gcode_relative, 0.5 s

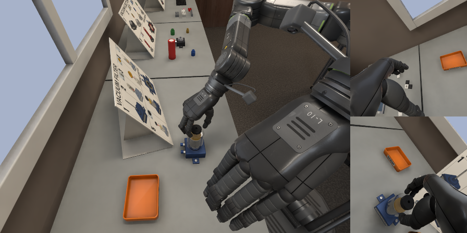R 507 -271 978, -1 -1 -100, 100 3 -1, 44, tips 14 17 124, 24 77 126, 6 76 125, -10 41 65, -22 39 59. L 583 -16 1200, 0 0 -100, -100 0 0, 96, tips 15 12 123, 21 -106 124, 4 -106 125, -13 -107 122, -28 -104 102. Camera 716 47 1457, -26 -62 -74, -91 42 -3

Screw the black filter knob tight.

T1 G91 G1 X0.1 Y-0.8 Z0.0 A0.0 B0.2 C40.2 S44.7
T1 M100 (ring) 0.0 -1.1 1.2
T2 G91 G1 X0.5 Y0.8 Z-0.2
